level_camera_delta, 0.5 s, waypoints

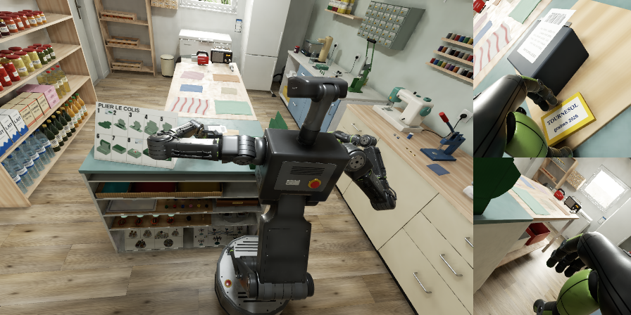R 628 688 1048, -23 91 35, -50 -42 76, 47, tips 15 16 125, 21 77 125, 4 78 125, -12 78 121, -28 80 109. L -104 794 1055, 0 100 3, -14 3 -99, 60, tips 15 -9 124, 24 -85 125, 6 -84 125, -10 -41 66, -22 -39 59. Base. Camera 1701, 8 63 77, 99 -12 0

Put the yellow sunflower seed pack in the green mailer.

R500500500500500500501t500500499m500499500r500500500l500500500 L501512505500500500499t500500500i500500500m500499500r500500500l500500500 B500500500
